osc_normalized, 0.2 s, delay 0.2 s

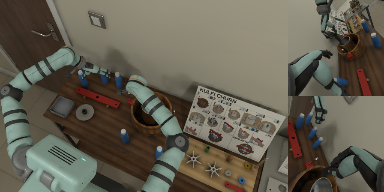R 589 40 283, -1 -1 -100, 89 46 -1, 11, tips 14 26 104, 17 46 105, 4 53 105. L 557 246 293, 0 0 -100, -48 88 0, 81, tips 13 26 94, 18 -105 94, 4 -105 95. Base. Camera 24 -319 1352, 44 25 -86, 43 -90 -4

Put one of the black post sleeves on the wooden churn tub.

[0.010, 0.076, -0.052, 0.004, -0.012, 0.031, 1.00, 0.000, 0.000, 0.000, 0.000, 0.000, 0.000, 0.000, 0.000, 0.000, 0.000, 0.000, 0.000, 0.000, 0.000, 0.000, -1.00, 0.000, 0.000, 0.000, 0.000, 0.000, 0.000, 0.000, 0.000, 0.000, 0.000, 0.000, 0.000]
